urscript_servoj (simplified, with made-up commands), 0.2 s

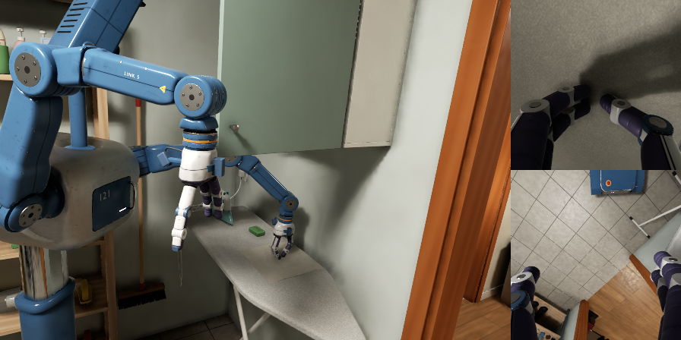R joints 162 0 80 0 -81 -90, 545 -226 1329, 0 0 -100, 0 100 0, 126, tips 0 -75 146, 12 74 147, -12 74 147. L joints 104 35 54 -9 -50 -163, 574 521 896, -3 -4 -100, 70 71 -5, 10, tips 0 13 145, 12 -14 147, -12 -14 147. Torso joints 831. Camera 800 -769 1601, -26 93 -26, 96 29 7
right: servoj([2.8256, -0.0002, 1.4031, 0.0001, -1.4064, -1.5706])
right: rq_move(0)
right: set_thumb([0.000, -0.075, 0.146])
right: set_index([0.012, 0.074, 0.147])
right: set_middle([-0.012, 0.074, 0.147])
left: servoj([1.8161, 0.6064, 0.9357, -0.1521, -0.8756, -2.8404])
left: rq_move(235)
left: set_thumb([0.000, 0.013, 0.145])
left: set_index([0.012, -0.014, 0.147])
left: set_middle([-0.012, -0.014, 0.147])
set_torso([0.831])

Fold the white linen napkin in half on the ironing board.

right: servoj([2.8204, -0.0035, 1.3959, 0.0024, -1.4095, -1.5699])
left: servoj([1.8044, 0.6045, 0.9203, -0.1424, -0.8826, -2.8457])
left: rq_move(210)
left: set_thumb([0.000, 0.022, 0.147])
left: set_index([0.012, -0.017, 0.148])
left: set_middle([-0.012, -0.017, 0.148])
